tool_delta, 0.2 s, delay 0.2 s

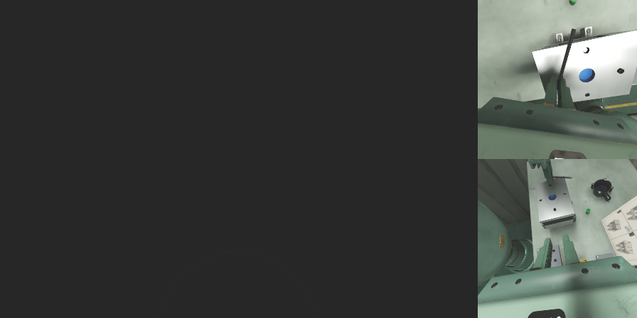R 37 20 404, -21 71 68, 96 0 30, 22. L -43 105 673, 0 100 0, -11 0 -99, 5. Base. Camera 287, -2 27 96, 100 7 0

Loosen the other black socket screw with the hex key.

R500500500 L499499501500500466495 B500500500
